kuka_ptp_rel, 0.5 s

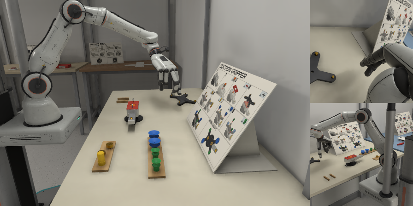R joints -28 27 88 -64 80 78, 666 173 948, -1 -1 -100, 55 -83 1, 104, tips 21 10 177, 34 146 178, 9 125 178, -14 57 93, -30 55 84. Torso joints 455. Base. Camera 559 -977 1253, 3 95 -31, 100 -4 -2

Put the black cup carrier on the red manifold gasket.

PTP_REL {A1 3.61, A2 1.97, A3 -1.00, A4 15.20, A5 -31.50, A6 -28.92}
GRIP(90.7)
SET_thumb({thumb_x 0.3, thumb_y 4.8, thumb_z 0.0})
SET_middle({middle_x 0.0, middle_y -6.4, middle_z 0.1})
